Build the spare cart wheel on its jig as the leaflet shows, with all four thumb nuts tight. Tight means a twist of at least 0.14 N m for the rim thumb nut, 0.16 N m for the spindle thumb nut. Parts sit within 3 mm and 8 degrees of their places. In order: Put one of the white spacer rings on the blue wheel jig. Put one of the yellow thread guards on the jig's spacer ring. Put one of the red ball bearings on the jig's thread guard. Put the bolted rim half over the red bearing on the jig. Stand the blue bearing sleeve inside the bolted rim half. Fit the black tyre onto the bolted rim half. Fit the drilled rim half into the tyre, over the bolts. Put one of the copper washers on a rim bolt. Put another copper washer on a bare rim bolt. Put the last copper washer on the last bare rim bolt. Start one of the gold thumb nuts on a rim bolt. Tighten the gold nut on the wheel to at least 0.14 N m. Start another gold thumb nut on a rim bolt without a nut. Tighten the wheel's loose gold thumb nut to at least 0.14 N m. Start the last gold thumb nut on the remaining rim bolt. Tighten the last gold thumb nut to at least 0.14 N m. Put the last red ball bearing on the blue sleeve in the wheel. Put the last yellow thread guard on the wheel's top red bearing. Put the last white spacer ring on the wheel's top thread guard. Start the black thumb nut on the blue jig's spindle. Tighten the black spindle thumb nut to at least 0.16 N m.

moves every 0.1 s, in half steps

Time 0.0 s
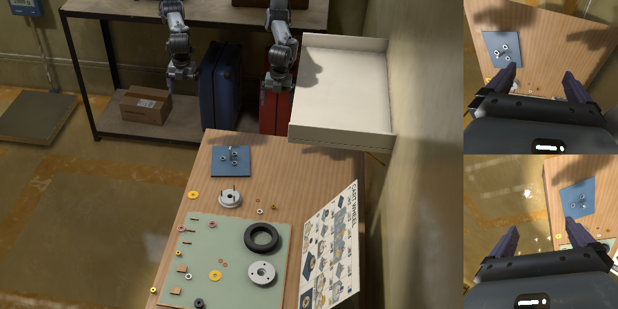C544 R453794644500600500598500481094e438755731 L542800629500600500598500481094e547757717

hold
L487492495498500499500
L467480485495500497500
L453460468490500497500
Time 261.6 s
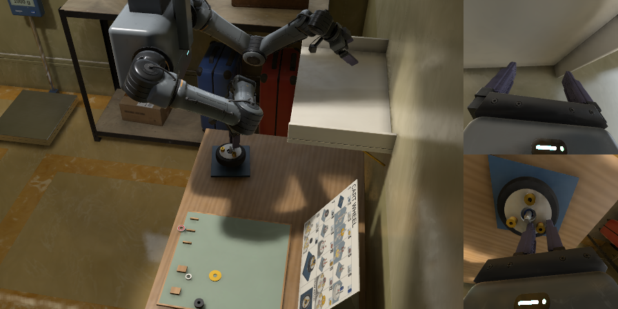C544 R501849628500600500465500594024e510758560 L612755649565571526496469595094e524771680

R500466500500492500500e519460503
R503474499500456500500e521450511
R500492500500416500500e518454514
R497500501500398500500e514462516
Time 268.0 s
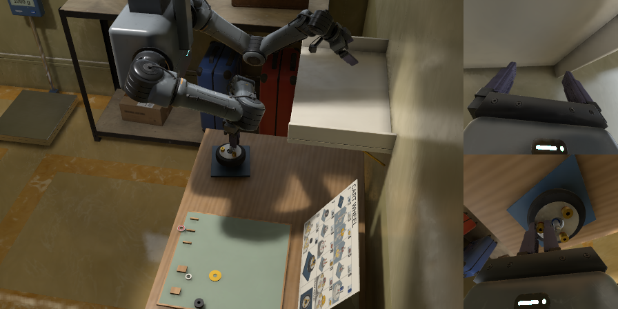C544 R501850628500600500448500415016e511754561 L612755649565571526496469595094e524771680

R497500501500602500500e500498500
R500500500500602500500e498504499
R500500500500604500500e500500500
R500500500500604500500e500500500
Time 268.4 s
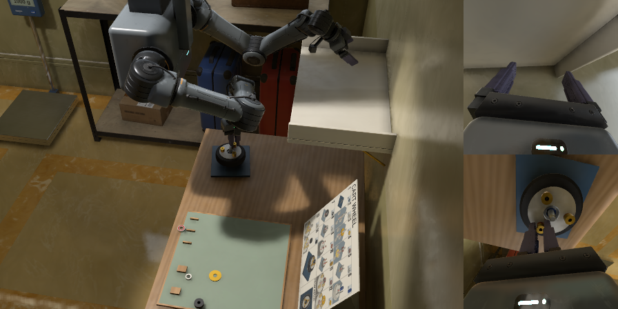C544 R501850628500600500403500477016e511755561 L612755649565571526496469595094e524771680

R500500500500602500500e501498503
R500500500500604500500e503494504
R500500500500604500500e500500500
R500500500500602500500e498502499
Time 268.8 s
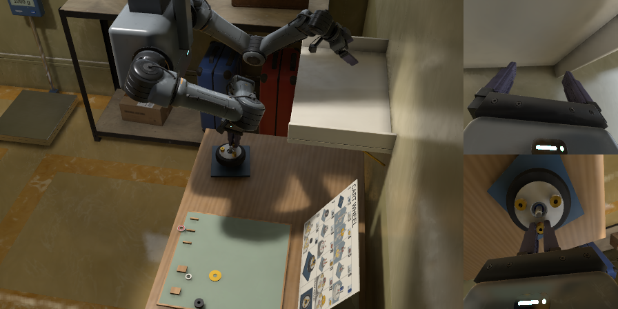C544 R500850628500600500415500553016e511754561 L612755649565571526496469595094e524771680

R500500500500602500500e499504497
R502500501500592500500
R500500500500576500500
R500500500500546500500
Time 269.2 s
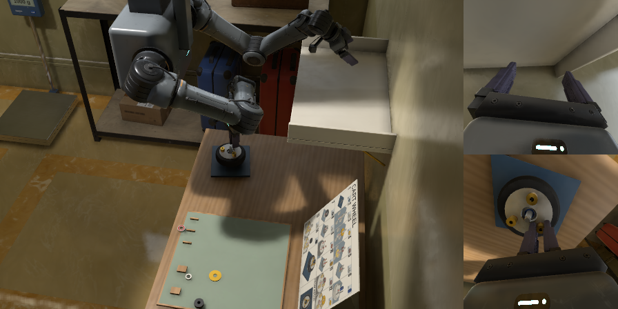C544 R501850628500600500463500593016e510758560 L612755649565571526496469595094e524771680

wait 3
R500500500500500500514
R500500500500500500509
hold
hold
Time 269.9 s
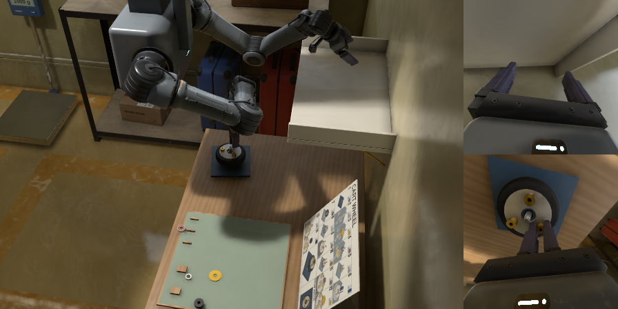C544 R501850628500600500465500594016e510758560 L612755649565571526496469595094e524771680

hold
hold
hold
hold
R500490500e508482502
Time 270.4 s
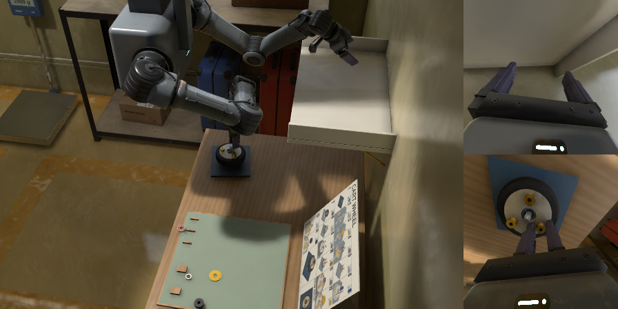C544 R501850628500600500465500594025e510758560 L612755649565571526496469595094e524771680

R500470500e518462505
R502466501500476500500e520454509
R500482500500432500500e517460507
R500496500500404500500e514462512
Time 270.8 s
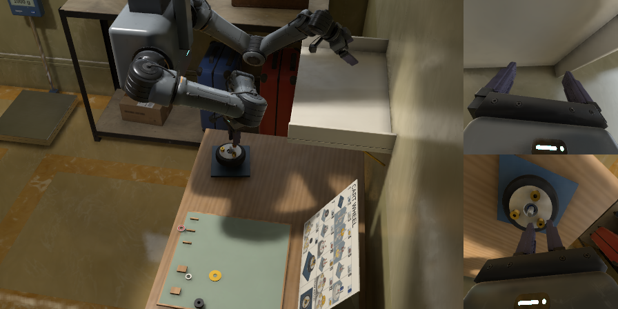C544 R501845628500600500444500583025e513750561 L612755649565571526496469595094e524771680

R500500500500396500500
R500500500500394500500e506478510
R500500500500394500500
R501500498500394500500
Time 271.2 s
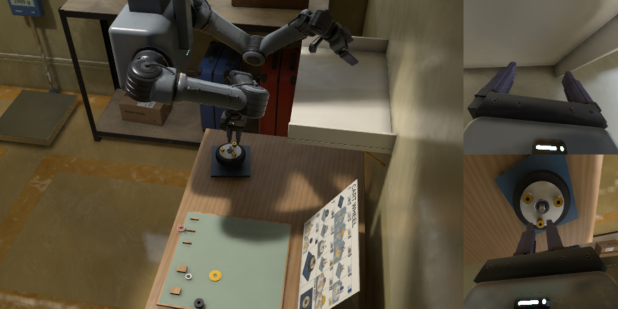C544 R501845628500600500401500517025e515744564 L612755649565571526496469595094e524771680

R500500500500394500500
R499500502500394500500e503486511
R500500500500394500500e501498503
R500500500500394500500e500504496
